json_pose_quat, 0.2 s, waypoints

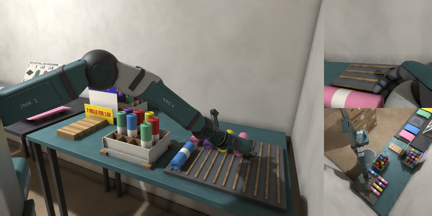R 11 -803 28, 49 -57 -65, -80 -60 -8, 45, tips 15 17 124, 22 77 126, 4 77 126. Base. Camera -492 -233 432, 86 -41 -32, -43 -90 0
{"arm": {"position": [0.011, -0.803, 0.028], "rotation": [0.154, 0.806, -0.422, 0.386], "gripper": 0.045, "thumb": [0.015, 0.017, 0.124], "index": [0.022, 0.077, 0.126], "middle": [0.004, 0.077, 0.126]}, "base": [0.000, 0.000, 0.000]}

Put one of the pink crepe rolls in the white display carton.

{"arm": {"position": [0.011, -0.803, 0.027]}}
